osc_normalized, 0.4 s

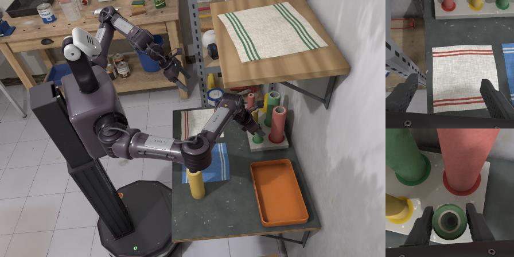R 666 -238 84, 56 -5 -83, -8 -100 0, 43. L 463 84 224, 49 -28 -83, -50 -86 0, 85. Base. Camera 125 -1017 1114, 20 66 -72, 91 -40 -12

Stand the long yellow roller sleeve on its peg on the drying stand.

[-0.003, 0.000, 0.011, 0.000, 0.000, 0.000, -0.02, 0.000, 0.000, 0.000, 0.000, 0.000, 0.000, -0.55, 0.000, 0.000, 0.000]
